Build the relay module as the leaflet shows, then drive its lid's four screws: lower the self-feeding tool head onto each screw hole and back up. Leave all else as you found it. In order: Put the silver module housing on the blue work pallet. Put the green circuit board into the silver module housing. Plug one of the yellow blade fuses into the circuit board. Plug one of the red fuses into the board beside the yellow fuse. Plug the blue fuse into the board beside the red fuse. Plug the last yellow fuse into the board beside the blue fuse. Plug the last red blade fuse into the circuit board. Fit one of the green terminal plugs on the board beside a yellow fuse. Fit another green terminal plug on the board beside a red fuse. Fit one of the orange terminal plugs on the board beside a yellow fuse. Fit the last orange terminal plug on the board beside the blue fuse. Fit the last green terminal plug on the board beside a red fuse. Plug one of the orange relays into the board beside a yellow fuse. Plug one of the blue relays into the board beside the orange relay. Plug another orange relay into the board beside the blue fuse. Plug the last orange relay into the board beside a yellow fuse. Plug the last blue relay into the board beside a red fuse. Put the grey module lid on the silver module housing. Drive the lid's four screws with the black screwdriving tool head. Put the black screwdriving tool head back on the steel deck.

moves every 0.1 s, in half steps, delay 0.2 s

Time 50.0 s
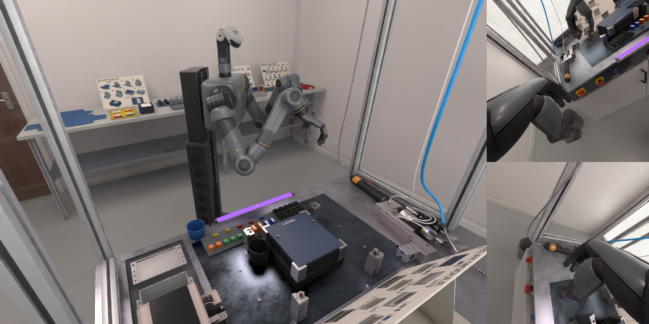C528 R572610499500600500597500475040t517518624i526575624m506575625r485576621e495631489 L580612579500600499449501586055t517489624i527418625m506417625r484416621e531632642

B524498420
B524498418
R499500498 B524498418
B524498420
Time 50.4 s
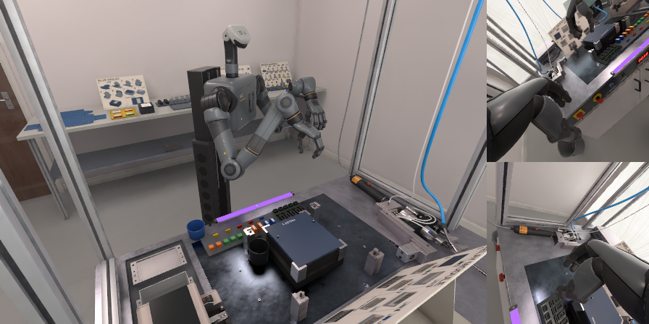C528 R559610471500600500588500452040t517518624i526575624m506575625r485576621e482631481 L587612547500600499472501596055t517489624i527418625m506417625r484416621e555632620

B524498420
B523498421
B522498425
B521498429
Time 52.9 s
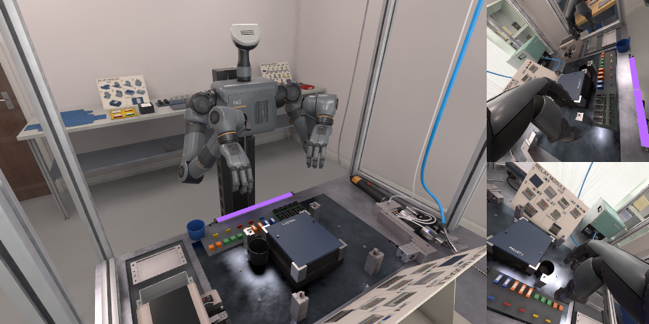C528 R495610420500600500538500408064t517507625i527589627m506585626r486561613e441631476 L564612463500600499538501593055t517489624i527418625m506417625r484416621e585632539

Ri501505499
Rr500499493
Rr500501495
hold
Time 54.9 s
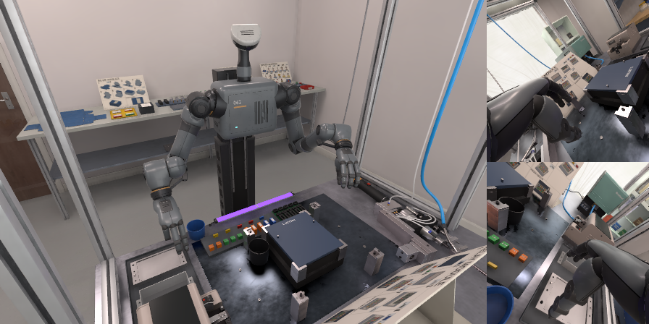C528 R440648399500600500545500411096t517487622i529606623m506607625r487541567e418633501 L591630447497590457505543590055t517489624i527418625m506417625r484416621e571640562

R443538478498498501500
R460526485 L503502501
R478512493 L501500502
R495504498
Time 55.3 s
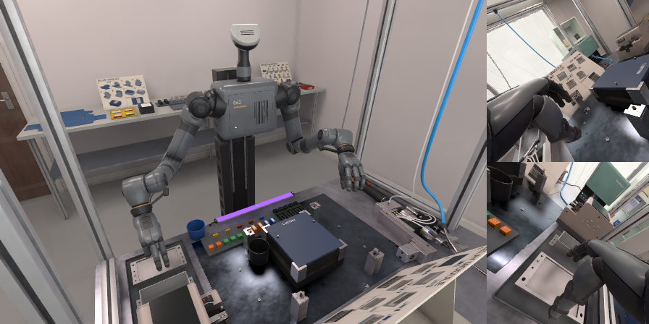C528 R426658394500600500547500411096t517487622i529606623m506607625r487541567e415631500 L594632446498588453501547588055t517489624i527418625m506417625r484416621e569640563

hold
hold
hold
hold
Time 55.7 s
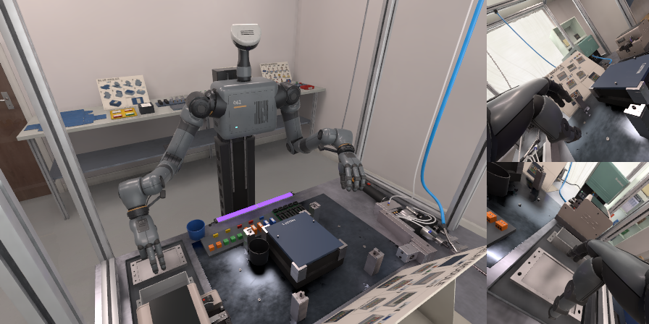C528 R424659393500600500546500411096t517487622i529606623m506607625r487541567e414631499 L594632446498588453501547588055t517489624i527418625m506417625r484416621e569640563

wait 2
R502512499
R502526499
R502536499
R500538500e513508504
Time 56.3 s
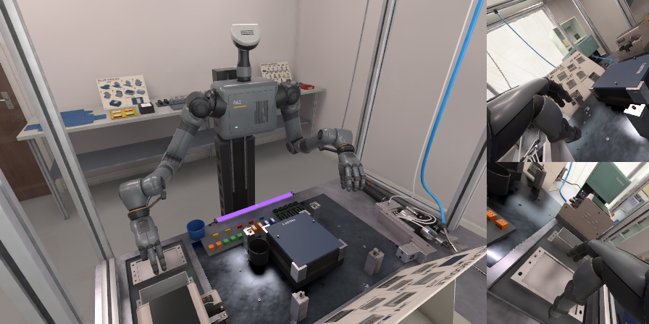C528 R425661393500600500546500411096t517487622i529606623m506607625r487541567e414631499 L594632446498588453501547588055t517489624i527418625m506417625r484416621e569640563

R500530500
R501520502
L500500500
R500502500
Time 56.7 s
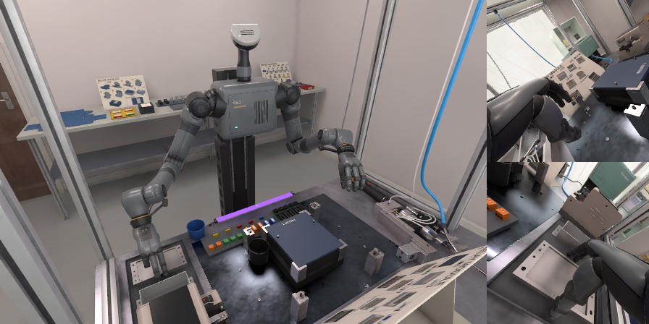C528 R425668393500600500546500411096t517487622i529606623m506607625r487541567e417632500 L594632446498588453501547588055t517489624i527418625m506417625r484416621e569640563

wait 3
Rt500508502i500495501m500498500
Rt500513502i499489501m500493500
Rt500515501i499485501m500488500
Rt500501500i499494500m500488500
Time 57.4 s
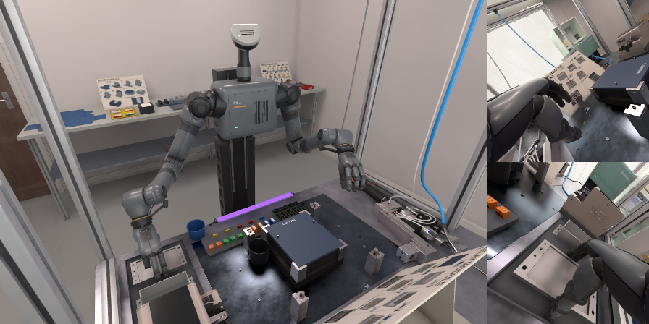C528 R425669393500600500546500411096t517488622i529604624m506607625r487541567e417633501 L594632446498588453501547588055t517489624i527418625m506417625r484416621e569640563

Rt500504501i500497501m500499500
Rt501516502i499491502m500496501r500500498
Rt501530502i499487502m500492501r500500497
Rt502534501i499483502m500488501r500500497
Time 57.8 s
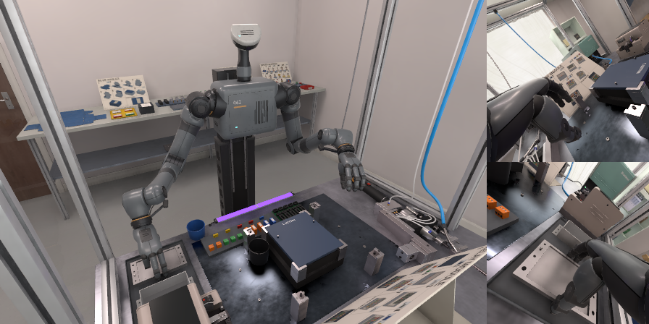C528 R425669393500600500546500411089t516493623i528598624m506599624r487541567e417633501 L594632446498588453501547588055t517489624i527418625m506417625r484416621e569640563

Rt502532501m500487500r500500497
R500494500i499482501r500500497
R501484502i499482502r500500497
R500462500r500500497
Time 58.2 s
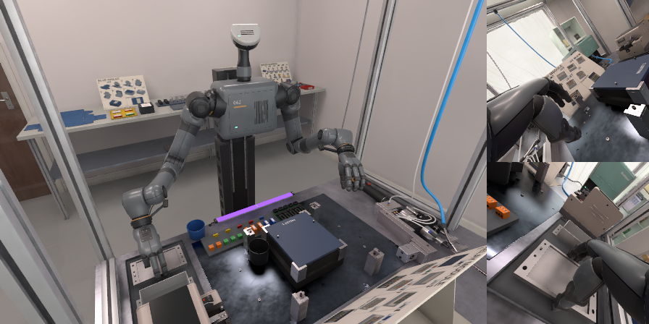C528 R425668393500600500546500411086t516496624i528599624m506600625r487541563e417633501 L594632446498588453501547588055t517489624i527418625m506417625r484416621e569640563

R502436499
R504412500t503531500r500501497
R510398502
R530402500
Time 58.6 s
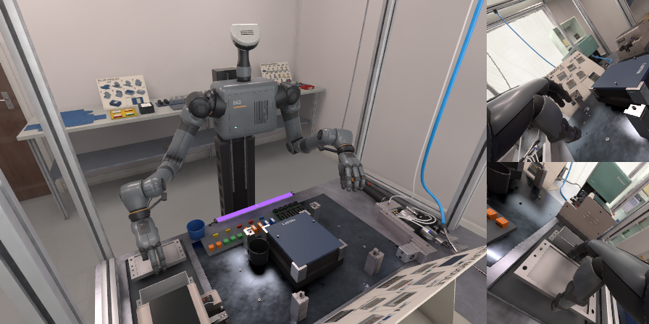C528 R425659393500600500546500411086t516496624i528599624m506599625r487541559e415632500 L594632446498588453501547588055t517489624i527418625m506417625r484416621e569640563

R554418503502500499500i498481502m500486500r500501499
R580444506
R598468510
R605484511e536514486
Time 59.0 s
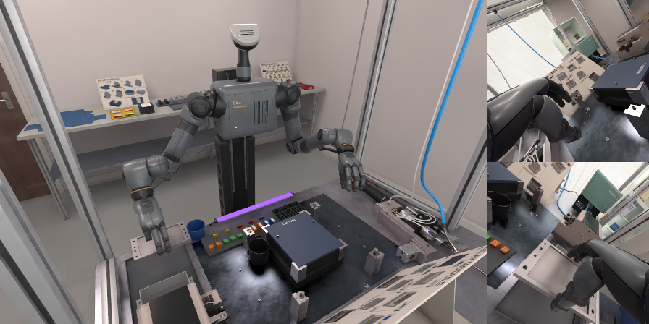C528 R433640393500600500546500411086t516497624i528599624m506599625r487542557e414629494 L594632446498588453501547588055t517489624i527418625m506417625r484416621e569640563

R604494509
R605496506
R605498506
R604496509
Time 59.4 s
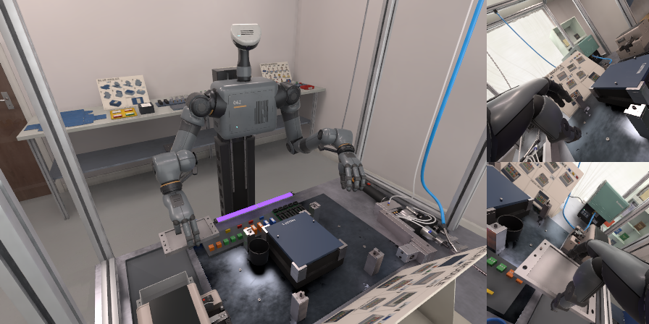C528 R456638395500600500546500411086t516497624i528599624m506599625r486542557e420631491 L594632446498588453501547588055t517489624i527418625m506417625r484416621e569640563

R602496510
R602496510
R604496509
R606496508
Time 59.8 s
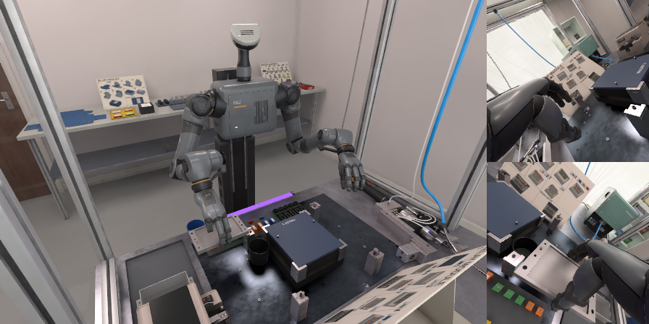C528 R479638397500600501546501411086t516497624i528599624m506599625r486542557e429633486 L594632446498588453501547588055t517489624i527418625m506417625r484416621e568640563

R604498509
R604496509
R604496509
R604496509
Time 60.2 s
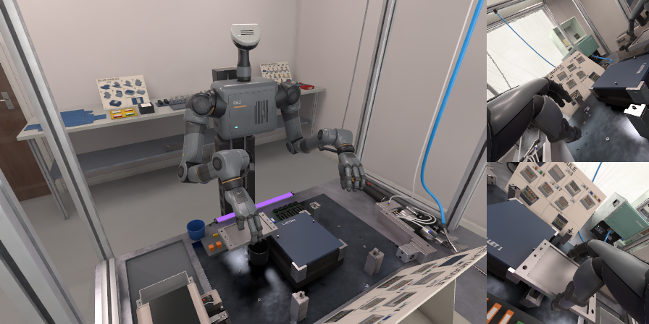C528 R503638399500600501546501411086t516497624i528599624m506599625r486542557e440633480 L594632446498588453501547588055t517489624i527418625m506417625r484416621e568640563

R604496509
R606496508e557484475
R606496508e548474466
R591504509e536474470
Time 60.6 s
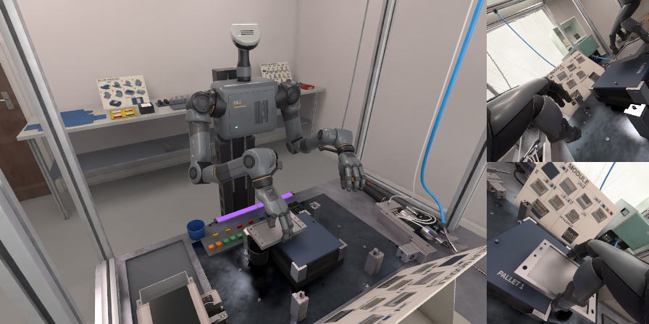C528 R526638400500600501546501411086t516497624i528599624m506599625r486542557e453631475 L594632446498588453501547588055t517489624i527418625m506417625r484416621e568640563

R567516508e518478475
R539520505e503488485
R513518502e498498496
R501512502e496504502
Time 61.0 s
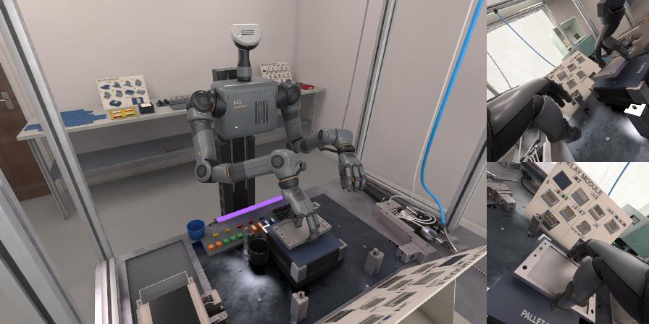C528 R544640402499600500546501411086t517497624i528599624m506599625r486542557e461625468 L595632446498588453501547588055t517489624i527418625m506417625r484416621e568640563

Re496502502
hold
hold
hold
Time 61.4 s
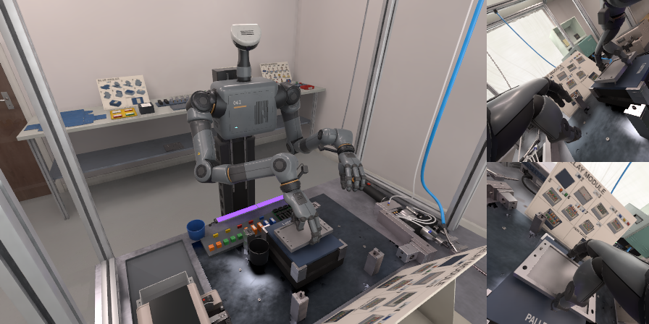C528 R545643402500600500546500411086t517497624i528599624m506599625r486542557e461625468 L594632446498588453501547588055t517489624i527418625m506417625r484416621e569640563

hold
hold
R500494500
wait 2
R499496503
hold
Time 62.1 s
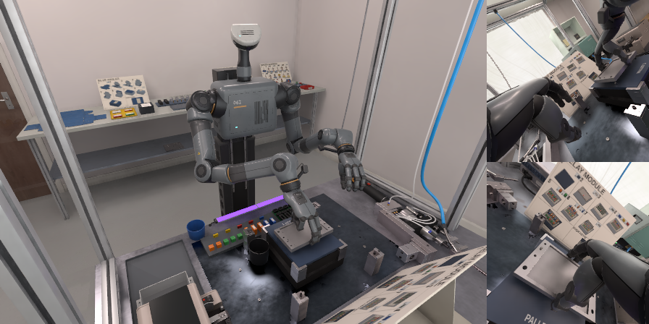C528 R545643402500600500546500411086t517497624i528599624m506599625r486542557e461625468 L594632446498588453501547588055t517489624i527418625m506417625r484416621e569640563

R499498503t504531500
R499502507496502502500
R500506509
R500506504
R498506501
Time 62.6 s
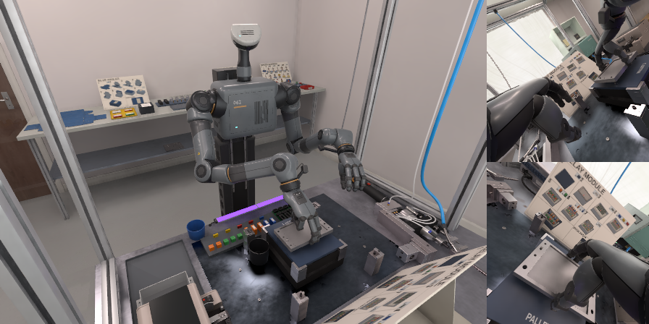C528 R545643403499600499546499411086t518497624i528599624m506599625r486542557e461626469 L594632446498588453501547588055t517489624i527418625m506417625r484416621e569640563

R498502501
Rt501531500m500487500
hold
hold
R500496500
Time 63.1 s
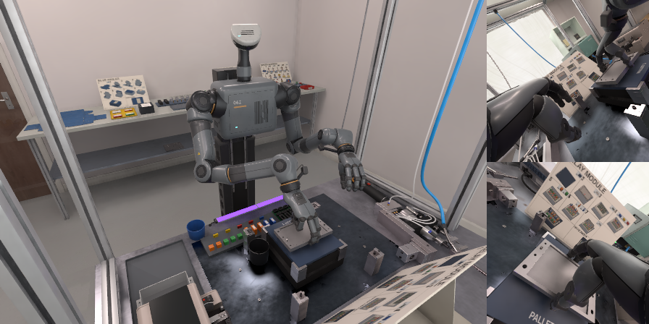C528 R545644403499600499545499411086t518497624i528599624m506599625r486542557e461626469 L594632446498588453501547588055t517489624i527418625m506417625r484416621e569640563

R500492500
R500490500498498501500
R497494499
R497500499
R500504500500498500500
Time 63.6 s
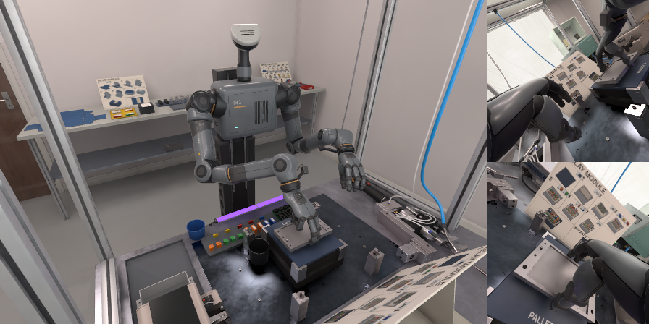C528 R545644403499600499546500411086t517497624i528599624m506599625r486542557e461626469 L594632446498588453501547588055t517489624i527418625m506417625r484416621e569640563

hold
hold
hold
hold
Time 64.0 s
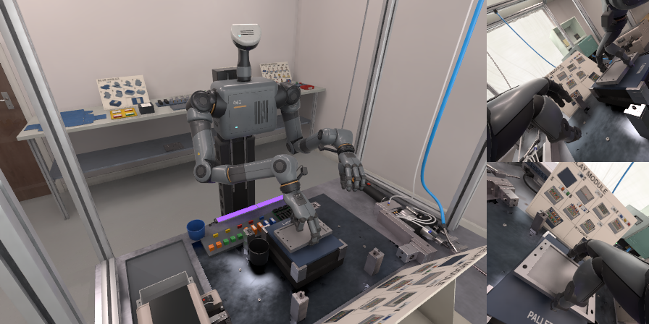C528 R545645403498600499547500412086t517497624i528599624m506599625r486542557e460626469 L594632446498588453501547588055t517489624i527418625m506417625r484416621e569640563

R498502501
R498506501497500499500
R498508501t500530500
R498504501
hold
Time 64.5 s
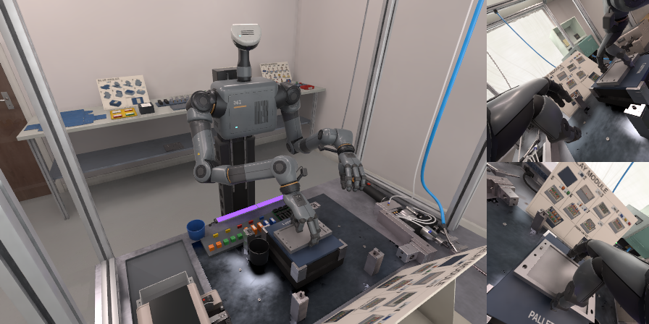C528 R544646403499600498547499412086t517497624i528599624m506599625r486542557e460626469 L594632446498588453501547588055t517489624i527418625m506417625r484416621e569640563

R500498500
hold
R498498501500500500500
R498500501t501523501i499486501m500490500
Rt500508501i500495501m500497500
R498498501t500499500i500501500m500501500
R498496501t500499500i500501500m500501500
R498492501t500498500i500501500m500501500
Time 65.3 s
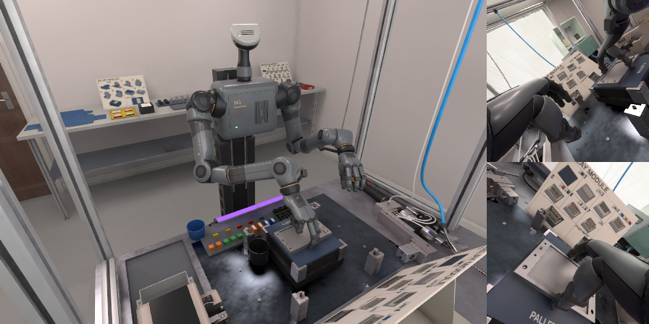C528 R545647403499600498546499411088t517496623i528600624m506600625r486542557e460626470 L594632446498588453501547588055t517489624i527418625m506417625r484416621e569640563

R500486500t500498500i500502500m500502500
R500480500t500495499i500504500m500506500r500499501
R501470502t500494499i500505499r500499505
R499464507r500498506
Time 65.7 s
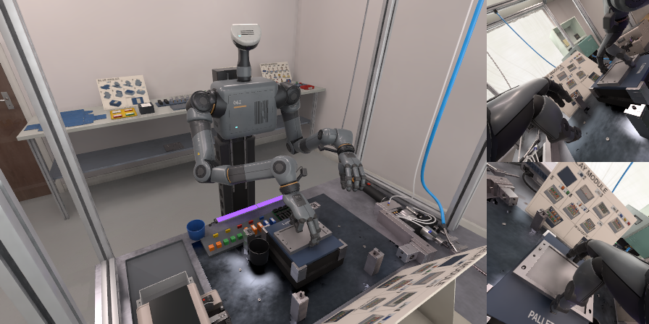C528 R544645403499600498547499412092t517493623i529602624m506602625r486542557e460626469 L594632446498588453501547588055t517489624i527418625m506417625r484416621e569640563

R500474530m500501500r500498506
R499490555r500499505
R500500577i500502499
R499502589502500499500
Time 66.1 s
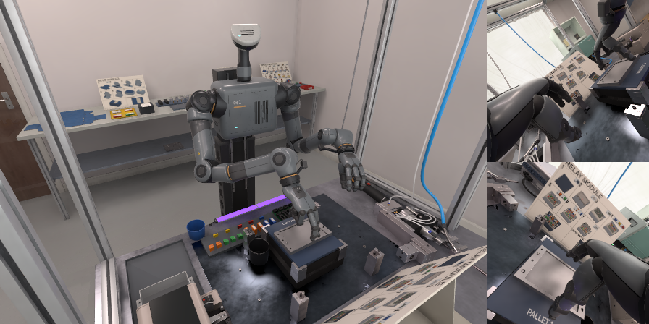C528 R544639406499600498547498412096t517487622i529604624m506607625r487540563e461626469 L594632446498588453501547588055t517489624i527418625m506417625r484416621e569640563

R499502593e486524534
R499502593503500501500r500500501e483516523
R498504591503500501500e484514522
R499510589e487516532
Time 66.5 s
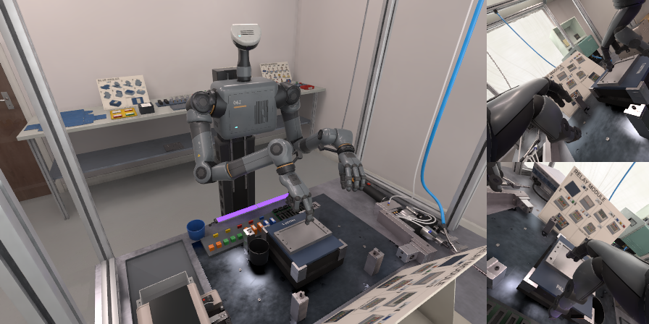C528 R544639424500600498546498411096t517487622i529602625m506607625r487540566e458632477 L594632446498588453501547588055t517489624i527418625m506417625r484416621e569640563

R502526585e486518539
R501542576503500501500e482518539
R500556556e477516534
R500564534502500499500e474512527
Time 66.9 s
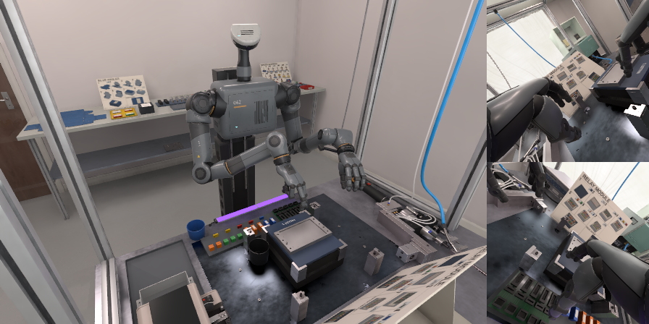C528 R544642444500600499546499411096t517487622i529602625m506607625r487540567e454635483 L594632446498588453501547588055t517489624i527418625m506417625r484416621e569640563

R499556516
R498538505
R499520503
hold
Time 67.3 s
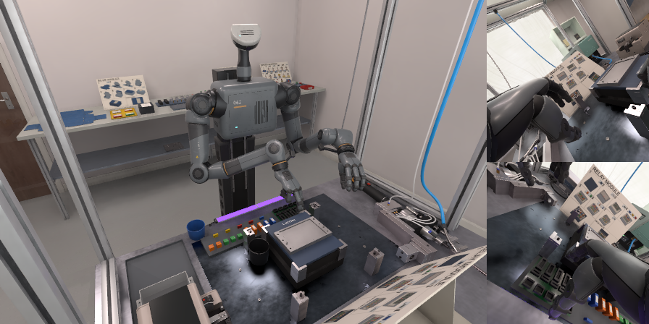C528 R544654452500600499546499411096t517487622i529602625m506607625r487540567e449638489 L594632446498588453501547588055t517489624i527418625m506417625r484416621e569640563

R500500500
hold
R500502500t500503501i500499500m500497500
R500516500t500505502i500497500m500495500
R500532500i500498500m500495500
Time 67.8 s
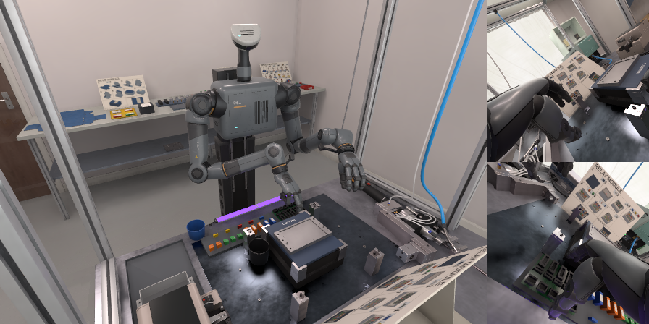C528 R544657453500600500546500411096t517487622i529602625m506607625r487540567e448638490 L594632446498588453501547588055t517489624i527418625m506417625r484416621e569640563

R500532500t500504501i500501499m500495500
R500524500t500504501i501506498m500499500
R500512500t500511502i500503499m500496500r500501498
R498504501t500501500i500504498m500499500r500501500
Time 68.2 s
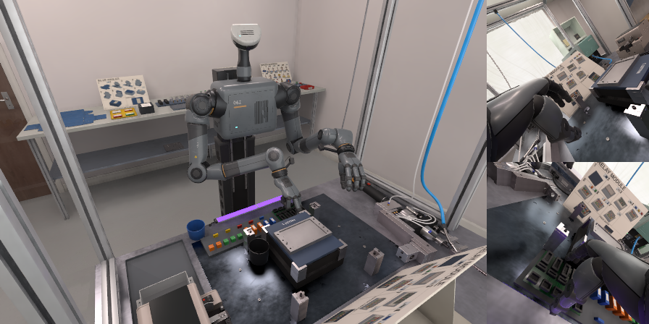C528 R544662453500600500546500411089t517492623i528595627m506602625r487540567e447638491 L594632446498588453501547588055t517489624i527418625m506417625r484416621e569640563

Rt500505501m500496500r500500499
Rt500495499i501506498m500499500r500500501
Rt500499500i501507498m500499500
Rt500498499i501506498m500498500r500500501
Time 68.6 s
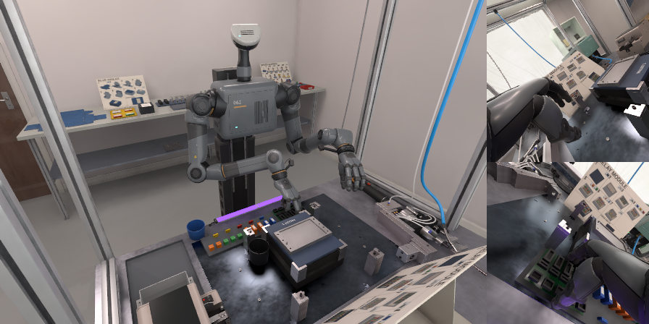C528 R544664453500600500546500411081t517498625i528594627m506598625r487541566e446638492 L594632446498588453501547588055t517489624i527418625m506417625r484416621e569640563

Rt500505499i500499498m500492500
Rt500509499i499494498m500488500
Rt500510499m500488500
Rt500506500i499493499m500495500
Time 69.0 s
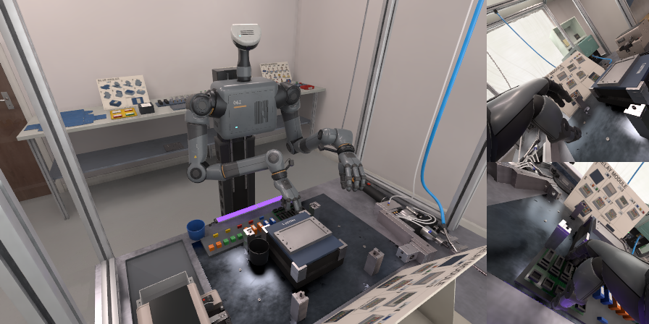C528 R544664453500600500546500411078t517500624i528595626m506593625r487540567e446638492 L594632446498588453501547588055t517489624i527418625m506417625r484416621e569640563

Rt500498500m500501500
Rt500506501i500498501m500498500
Rt500515500i500496500m500495499r500500498
Rt501522500i500493500m500491499r500500497
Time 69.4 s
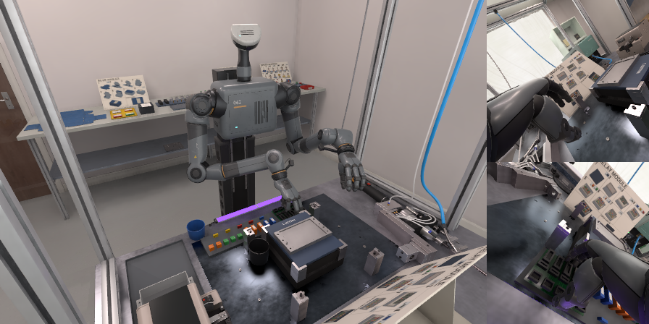C528 R544664453500600500546500411072t517500623i527589624m506589625r487540567e446638492 L594632446498588453501547588055t517489624i527418625m506417625r484416621e569640563

R500498500t501521499i499491500m500490499
R500492500r500500497
R501480502r500500497
R501462502
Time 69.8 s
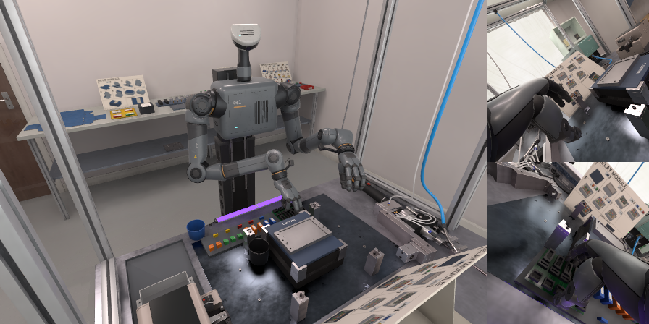C528 R544664453500600500546500411069t516504624i528590624m506589625r487541564e446638492 L594632446498588453501547588055t517489624i527418625m506417625r484416621e569640563

R502442499r500500497
R503426492
R501416481e533488469
R501424459504500500500t502519500r500501497e531484461
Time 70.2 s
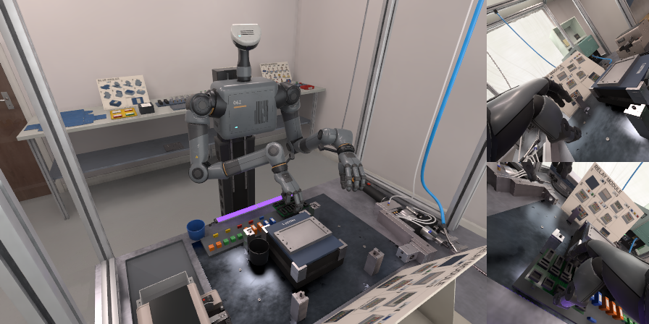C528 R544654453500600500546500411069t516504623i528590624m506589625r487541560e449638491 L594632446498588453501547588055t517489624i527418625m506417625r484416621e569640563

R501440436e525478449
R502460418504500498500e513474448
R501480407505500497500e509476457
R500492405505500497500t501519499r500501499
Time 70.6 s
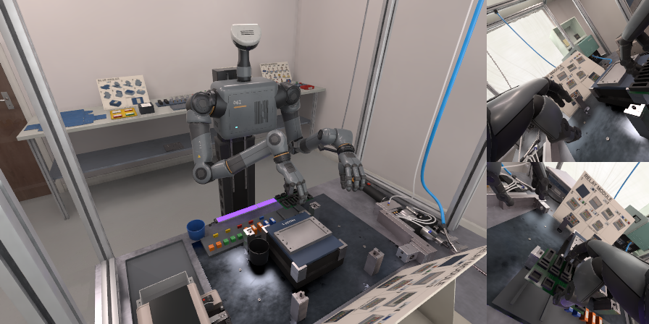C528 R544638439501600502546502411069t517504624i528590624m506589625r487542557e456633479 L594632446498588453501547588055t517489624i527418625m506417625r484416621e569640563

R500498405504500495500
R500500405503500496500
R500502405503500496500
R500504419503500496500
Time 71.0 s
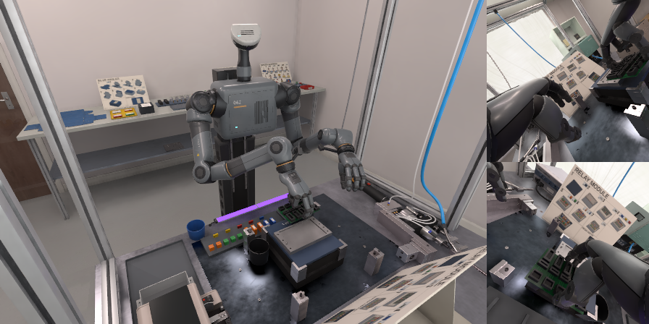C528 R545637421503600507547505412069t517504624i528590624m506589625r486542556e458629473 L594632446498588453501547588055t517489624i527418625m506417625r484416621e569640563

R500504435503500496500
R498508458
R500510478
R501506493
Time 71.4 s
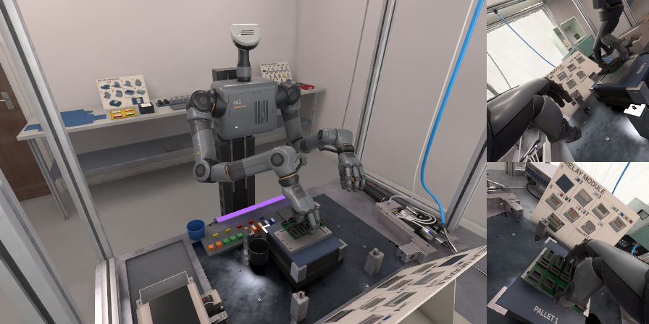C528 R545638405505599510547506412069t517504624i528590624m506589625r486542556e461624467 L594632446498588453501547588055t517489624i527418625m506417625r484416621e568640563

hold
hold
hold
R500500500
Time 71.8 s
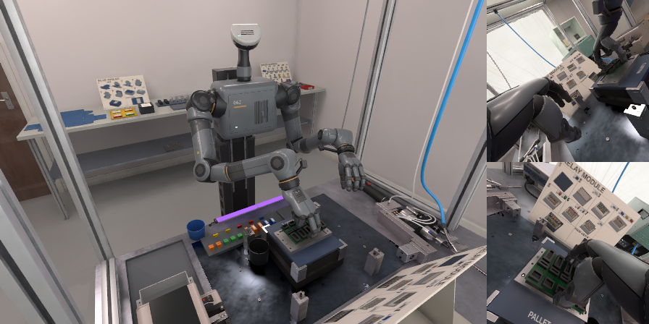C528 R545639403505599509547506412069t517504624i528590624m506589625r486542556e461623466 L594632446498588453501547588055t517489624i527418625m506417625r484416621e568640563

R500502500
hold
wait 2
R498504501
R498510501
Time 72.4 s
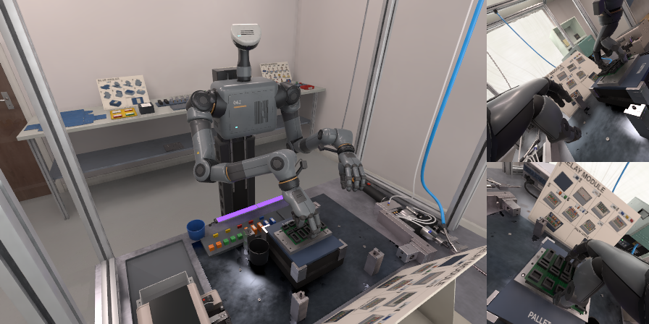C528 R545640403505599509547506412069t517504624i528590624m506589625r486542556e461624466 L594632446498588453501547588055t517489624i527418625m506417625r484416621e569640563

R498512501500502500500
R497510499
R496506493
R494502488
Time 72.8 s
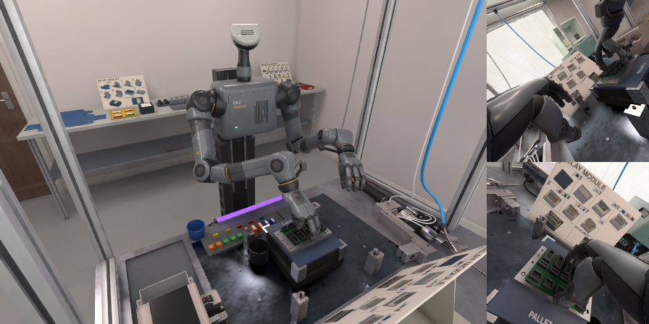C528 R545642403505599509546506411069t517504624i528590624m506589625r486542556e460624467 L594632446498588453501547588055t517489624i527418625m506417625r484416621e569640563

R495502491496500500500
R497504499491500500500
R498506501489500501500
R500506500490500503500
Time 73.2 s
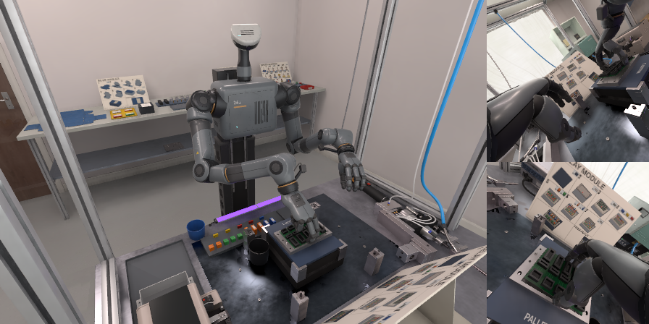C528 R544643401505600507546504411069t517504624i528590624m506588625r486542556e460624467 L594632446498588453501547588055t517489624i527418625m506417625r484416621e569640563

hold
hold
Rt501515500i499493501m500493500
Rt500505500i500498500m500498500
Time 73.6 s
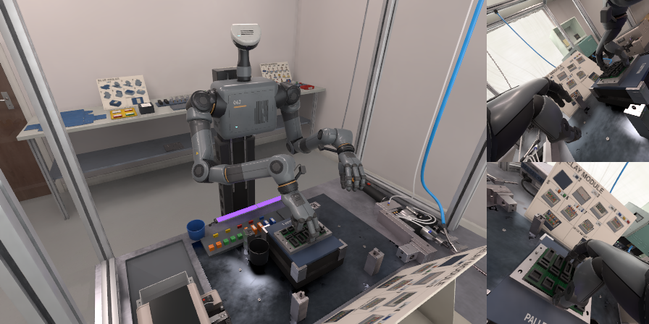C528 R544643402504600502546500411069t517503624i528590625m506588625r486542556e459625468 L594632446498588453501547588055t517489624i527418625m506417625r484416621e569640563

Rt500499500i500501500m500501500
Rt500499500i500501500m500501500
Rt500499500i500502500m500502500
Rt500499500i500503500m500503500
Rt500495500i501505500m500507500r500499502
Rm500509500r500499505
Rm500505500r500499505
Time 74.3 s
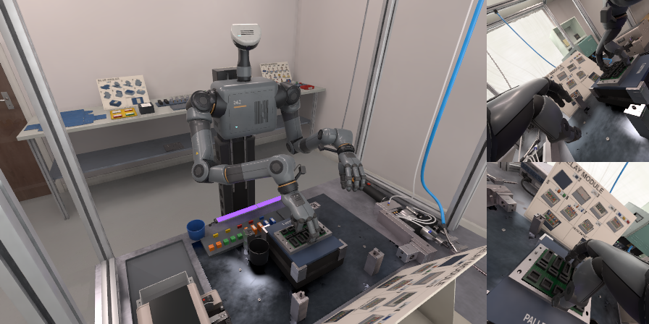C528 R544643401504600502546500411074t517501623i528592625m506590625r486542556e459625468 L594632446498588453501547588055t517489624i527418625m506417625r484416621e569640563

Ri500501500r500499506
Rr500499505
Rr500499504
R500496500r500500503
